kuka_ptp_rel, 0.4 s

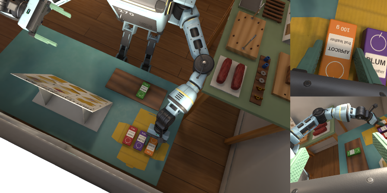R joints 109 34 -33 80 -56 87 -17, 533 -141 490, -6 94 -33, 95 -5 -30, 110. L joints 109 39 -104 62 -104 38 30, 735 351 28, 57 -4 -82, -7 -100 0, 54. Torso joints 397. Base. Camera 904 273 1069, -38 -5 -93, -34 94 9

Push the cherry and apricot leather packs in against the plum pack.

R: PTP_REL {A1 -0.01, A2 0.04, A3 0.03, A4 0.09, A5 0.02, A6 -0.02, A7 0.04}
L: PTP_REL {A1 1.41, A2 0.94, A3 0.26, A4 1.77, A5 -0.12, A6 1.50, A7 0.38}
L: GRIP(54.0)
